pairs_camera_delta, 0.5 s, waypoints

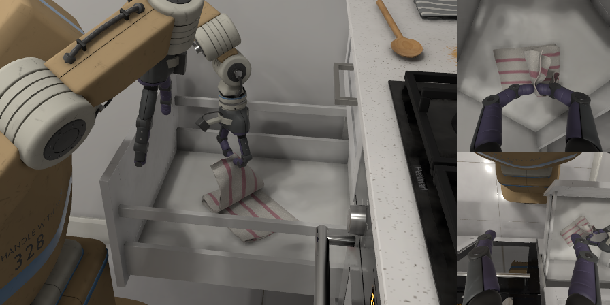R -113 -35 804, -11 82 56, 15 -54 83, 126, tips 0 -74 146, 0 74 147. L 14 25 1198, 4 85 52, -54 -42 73, 0, tips 0 10 130, 0 -6 130. Camera 1245, 0 -84 -55

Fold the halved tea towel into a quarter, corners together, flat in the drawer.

R: position x=+0 y=+0 z=+0 | L: position x=-38 y=-49 z=+36 rotation rx=+2.0 ry=-0.8 rz=+1.2 thumb thumb_x=+0 thumb_y=-5 thumb_z=-3 index index_x=+0 index_y=+8 index_z=-4
